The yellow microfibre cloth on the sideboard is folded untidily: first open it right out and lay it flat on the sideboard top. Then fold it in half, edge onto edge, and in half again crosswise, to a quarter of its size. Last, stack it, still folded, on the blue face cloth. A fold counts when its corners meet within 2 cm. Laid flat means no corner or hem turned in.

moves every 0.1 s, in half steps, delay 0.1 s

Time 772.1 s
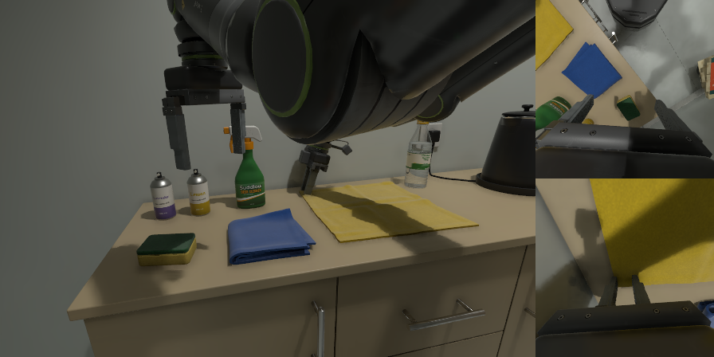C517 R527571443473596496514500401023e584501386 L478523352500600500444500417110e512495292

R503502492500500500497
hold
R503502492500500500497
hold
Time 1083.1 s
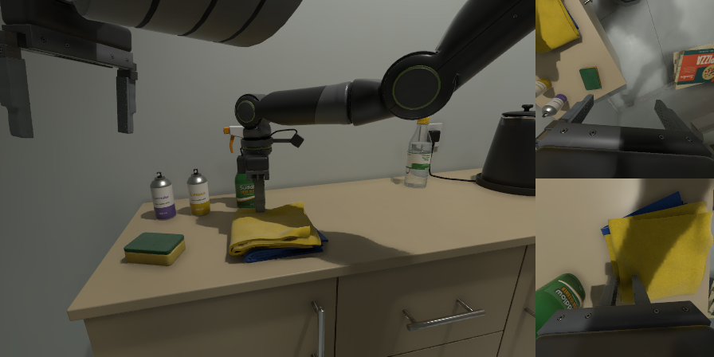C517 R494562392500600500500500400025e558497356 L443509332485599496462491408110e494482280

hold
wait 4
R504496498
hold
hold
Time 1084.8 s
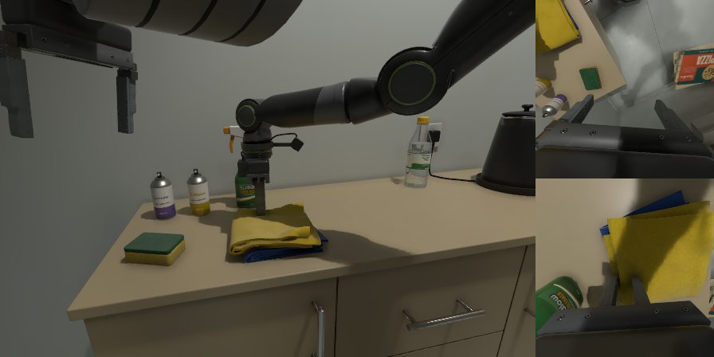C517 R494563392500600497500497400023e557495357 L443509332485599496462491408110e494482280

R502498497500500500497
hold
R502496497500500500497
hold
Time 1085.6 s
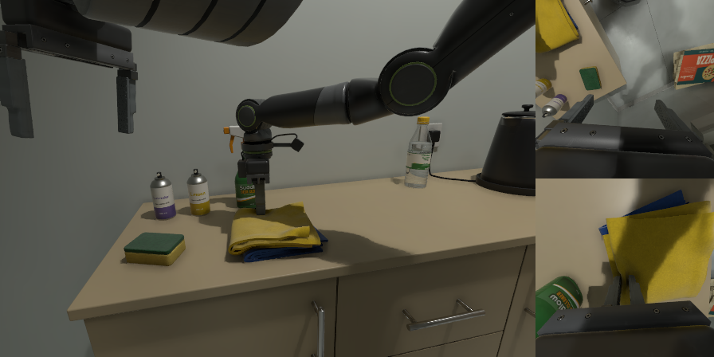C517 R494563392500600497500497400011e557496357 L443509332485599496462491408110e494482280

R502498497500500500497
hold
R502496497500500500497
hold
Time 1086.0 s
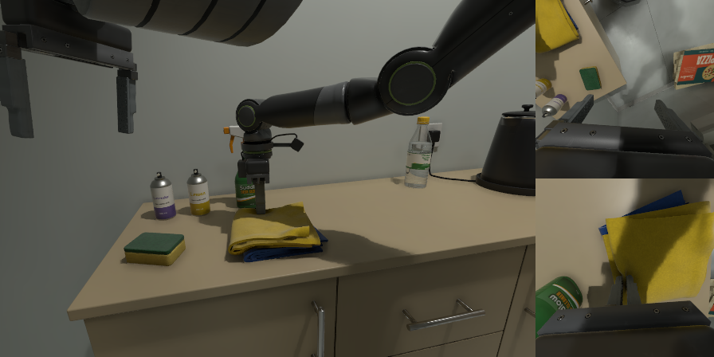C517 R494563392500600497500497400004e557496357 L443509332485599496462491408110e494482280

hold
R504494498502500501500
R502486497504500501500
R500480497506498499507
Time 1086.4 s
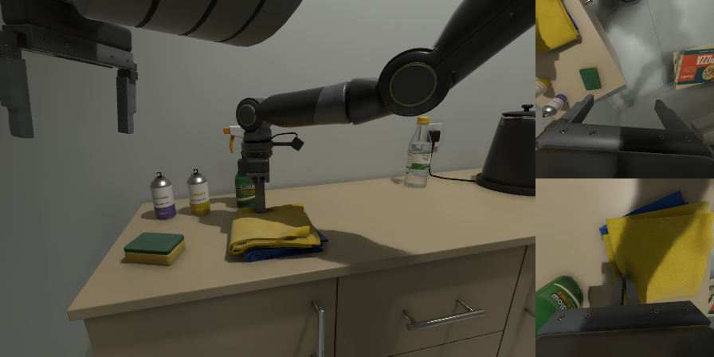C517 R494562392500600498500498400004e558497357 L443509332485599496462491408110e494482280

R495478496504496498500
R494482498505496496500
R493484500507494490500
R493486500507492488500
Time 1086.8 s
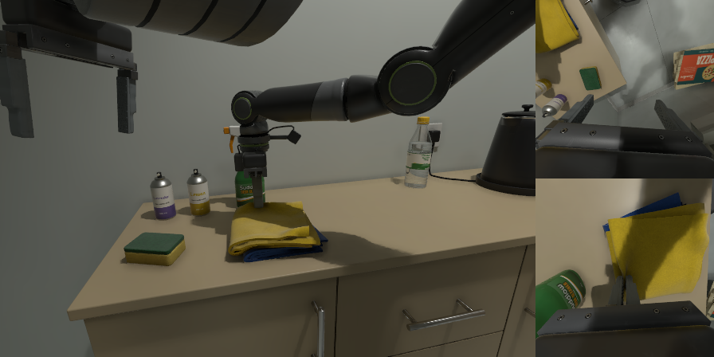C517 R492559392504600502503502400005e555494356 L443509332485599496462491408110e494482280

R494488498505494489500
R495492496503496492500
hold
R504494498501498498500
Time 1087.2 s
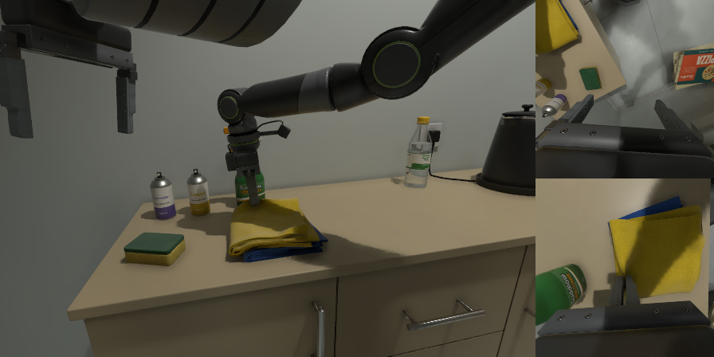C517 R490557392510599504507504400005e550489356 L443509332485599496462491408110e494482280

hold
hold
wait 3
R505496496
hold
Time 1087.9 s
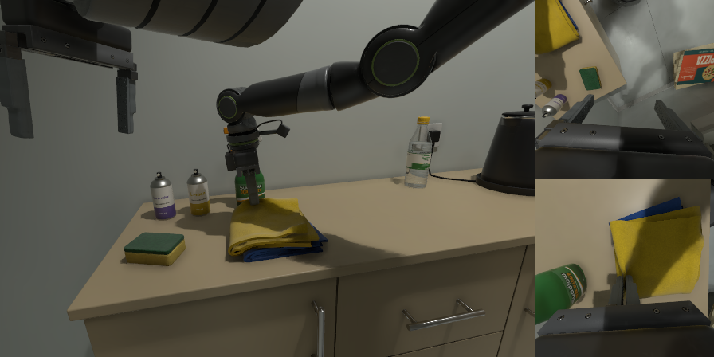C517 R490557392510599505507504400005e550489356 L443509332485599496462491408110e494482280

hold
hold
R502504497498500503500
R502510497498500506500
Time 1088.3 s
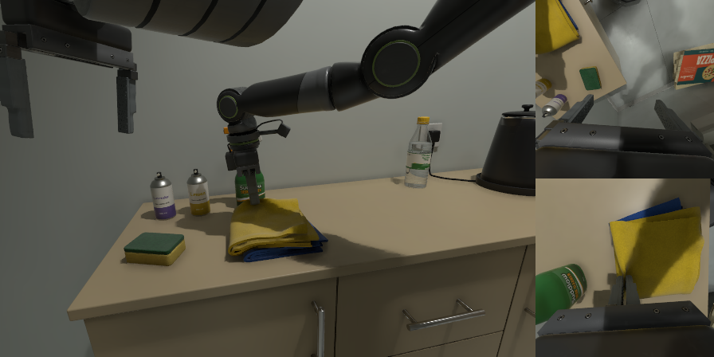C517 R490558392509599504507503400005e550489356 L443509332485599496462491408110e494482280

R502510497498500506500
R502512497498500506500
R502510497495500506500
R502510497496500505500
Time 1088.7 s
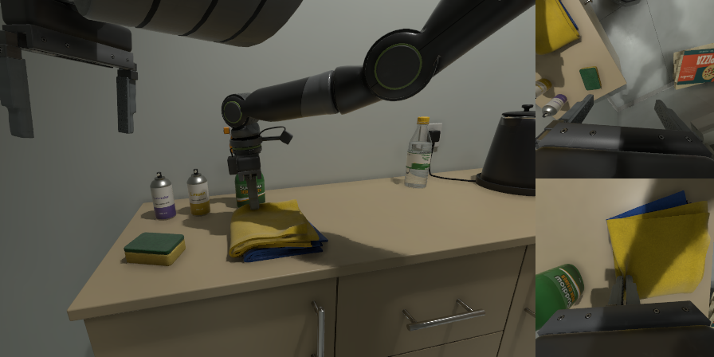C517 R490561392505600501507501400005e551490357 L443509332485599496462491408110e494482280

R502504497499500504500
R502498497500500503500
hold
hold
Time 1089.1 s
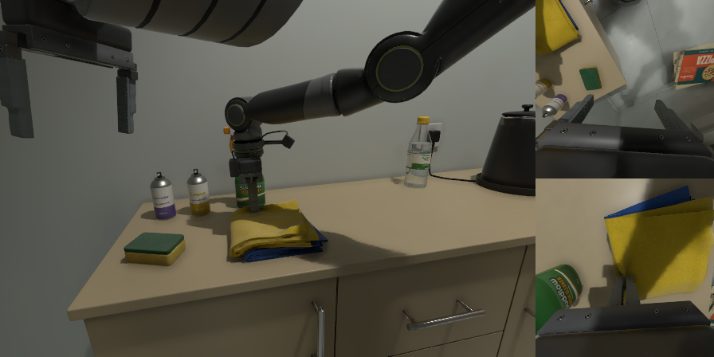C517 R490562392503600501507500400005e552491357 L443509332485599496462491408110e494482280

R502488497504498501500
R498480499507494500500
R494480498510492500500
R488480499512490501500
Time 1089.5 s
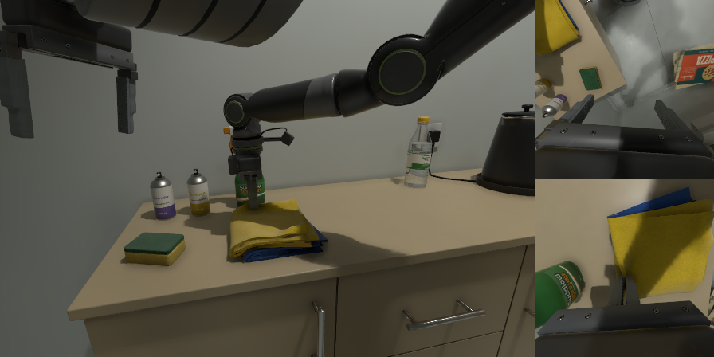C517 R489559393503600505510505401005e552492356 L443509332485599496462491408110e494482280

R487486501509490501500
R488490503509492501500
R494494501
hold
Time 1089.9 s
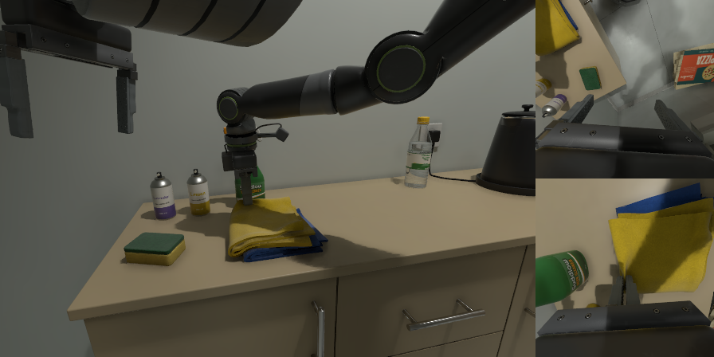C517 R486558393502599511516511402004e551491354 L443509332485599496462491408110e494482280

R502496497
hold
R502498497
R504504498499500502500
R504510498498500503500
R507512498496500505500
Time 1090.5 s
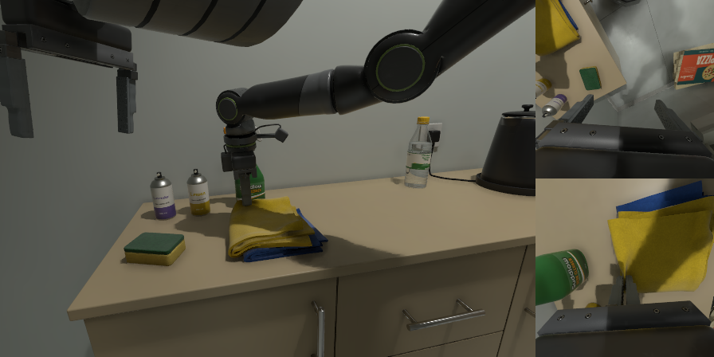C517 R486559393501599510515510402004e551491355 L443509332485599496462491408110e494482280

R505512496
R504506498
R504498498500500503500
hold
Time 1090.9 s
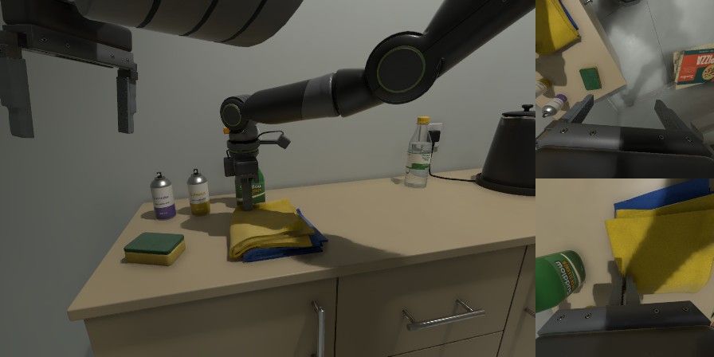C517 R486561393499600509515509402004e552492355 L443509332485599496462491408110e494482280

R505498496500500500500
hold
R502496497
R502496497500500500521
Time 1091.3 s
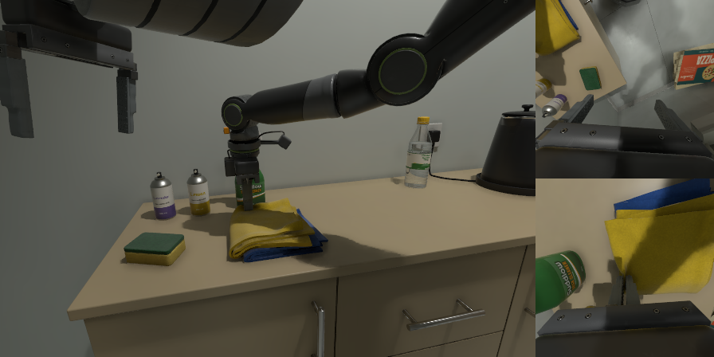C517 R486561393498600509515509402004e552492355 L443509332485599496462491408110e494482280

hold
hold
hold
hold
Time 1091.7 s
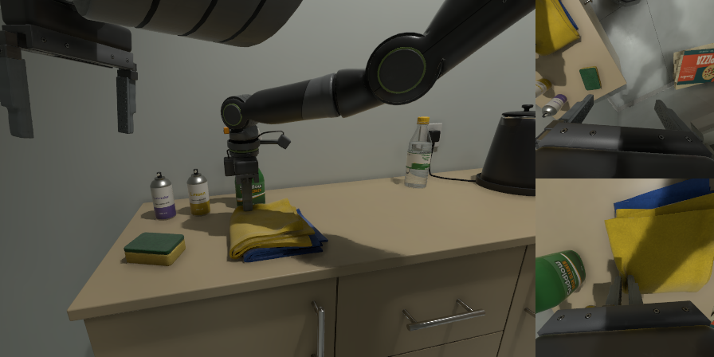C517 R486561393498600509515509402024e552492355 L443509332485599496462491408110e494482280

hold
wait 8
R504484495
R505472494
R505464494
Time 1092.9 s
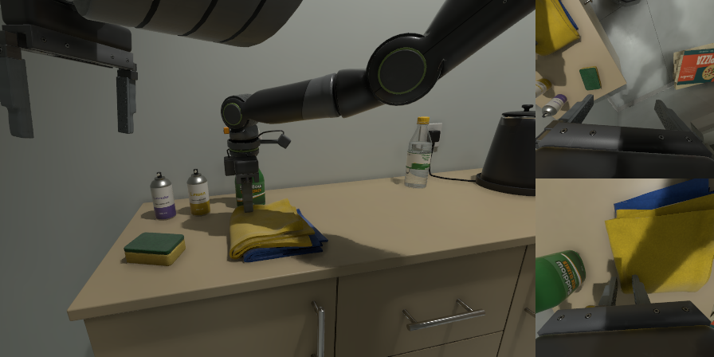C517 R486559393498600509515509402025e553493355 L443509332485599496462491408110e494482280

R505460494
R505464494
R505474496
R502484497
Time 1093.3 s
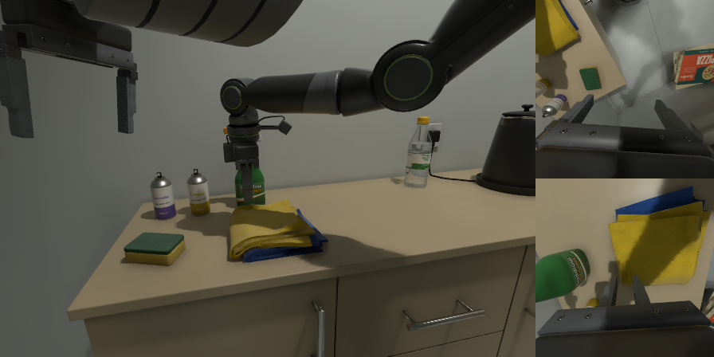C517 R487552392498600509515509402025e554494354 L443509332485599496462491408110e494482280

hold
R502496497
hold
hold
R506498492500506500500
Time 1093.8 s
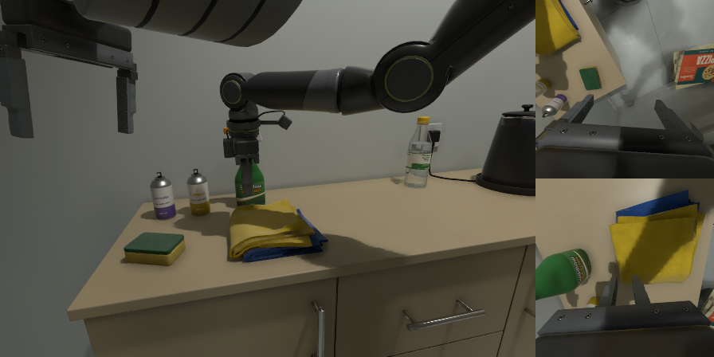C517 R487551392498600509515509402025e554494354 L443509332485599496462491408110e494482280

R509496487500514500500
R514496481499522502500
R519496474497528500500
R520496473497532500500
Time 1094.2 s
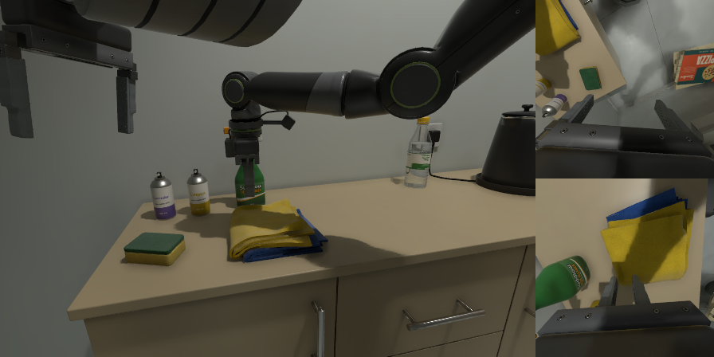C517 R489550389499600508499508400025e556498352 L443509332485599496462491408110e494482280

R520494473496534502500
R521494471496536502500
R521496471497536500500
R518496471497534500500
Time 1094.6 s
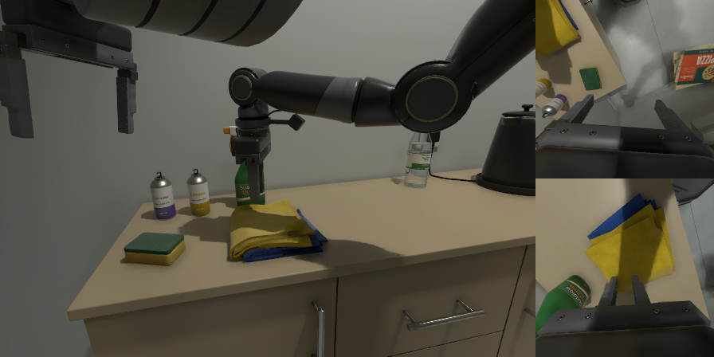C517 R493550383500600505472505404025e560503348 L443509332485599496462491408110e494482280

R518496471497534500500
R521496471496534499500
R521498471497534500500
R520498473497534500500
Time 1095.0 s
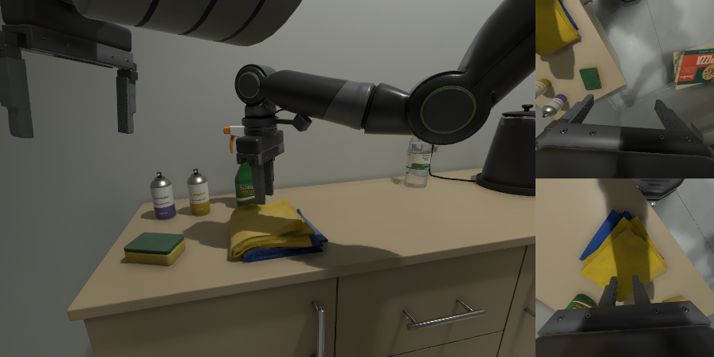C517 R498549377500600503448503415025e563507344 L443509332485599496462491408110e494482280

R520500473496534502500
R519502474496534502500
R519504474497534500500
R519506474498534499500
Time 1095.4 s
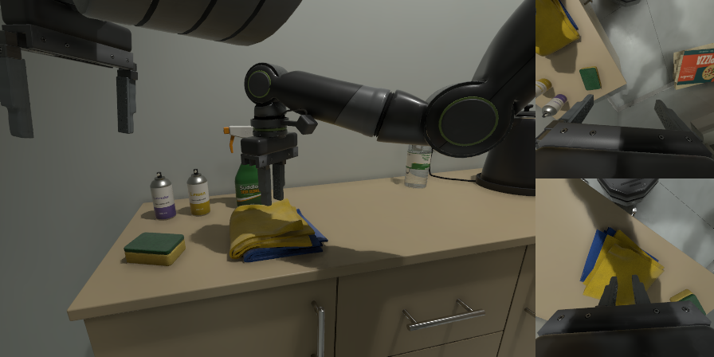C517 R502550371500600500427500431025e567510340 L443509332485599496462491408110e494482280

R518506476500534500500
R518508476500534500500
R518510476500534500500
R518512476500534500500
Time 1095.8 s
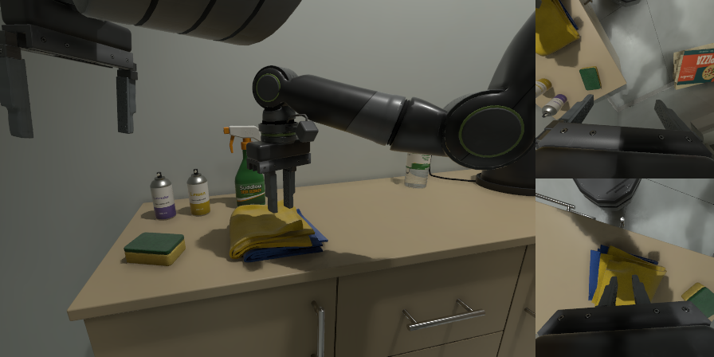C517 R505552366500600500412500453025e570513334 L443509332485599496462491408110e494482280

R518514476500534500500
R519514477500534500500
R519516477500534500500
R516514477500532500500
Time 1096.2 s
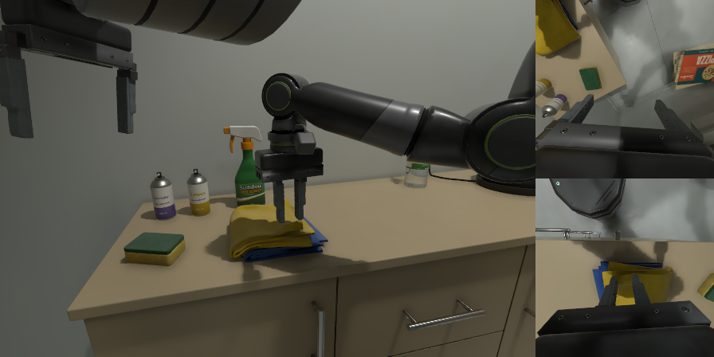C517 R509555361500600500402500478025e573516328 L443509332485599496462491408110e494481280

R514512481500530500500
R512508484500522500500
R510506490500514500500
R506502495500508500500
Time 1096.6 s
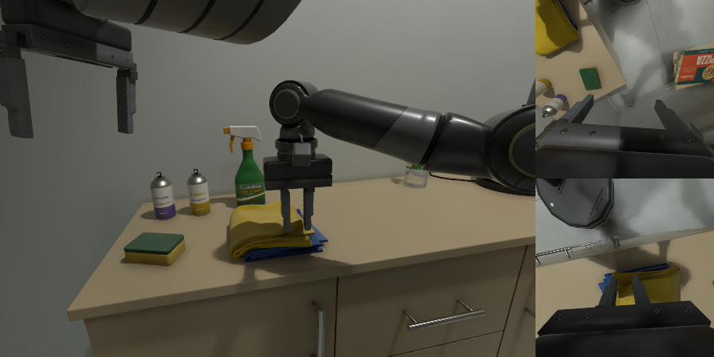C517 R511558358500600500400500496025e575517324 L443509332485599496462491408110e494481280

hold
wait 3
R500500500
hold
hold
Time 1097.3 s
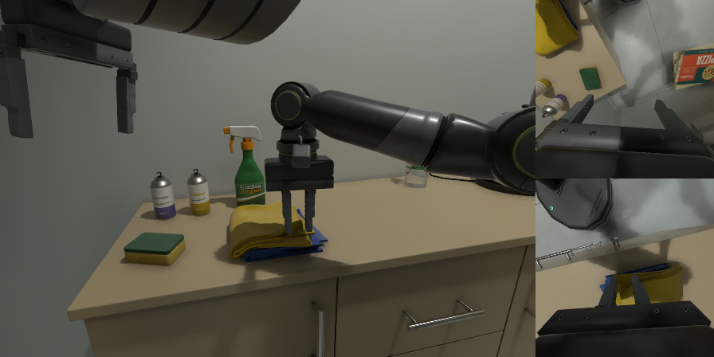C517 R511558358500600500400500497025e575517324 L443509332485599496462491408110e494481280

hold
R501504498497494500500
R501512498493490500500
R501514498491488499500
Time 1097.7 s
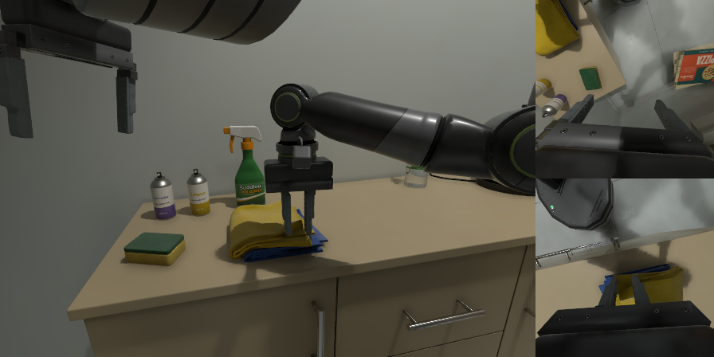C517 R511560358500600497400500493025e576517326 L443509332485599496462491408110e494481280

R501514498493488500500
R501514498494492501500
R501514498497496500500
R500514500
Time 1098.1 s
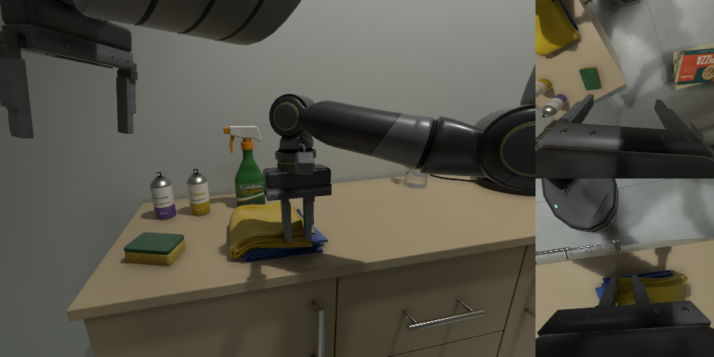C517 R511563358501600493401500487025e576517328 L443509332485599496462491408110e494481280

R501514498
R501508498
hold
hold
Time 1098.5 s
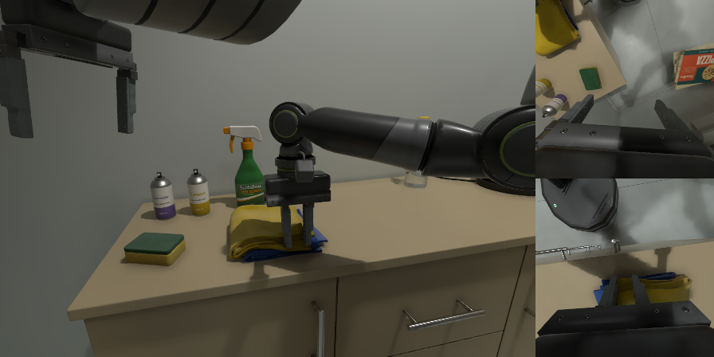C517 R511565358501600493401500486025e576517328 L443509332485599496462491408110e494481280

R501494498
R502488497
R502484497
R502486497
hold
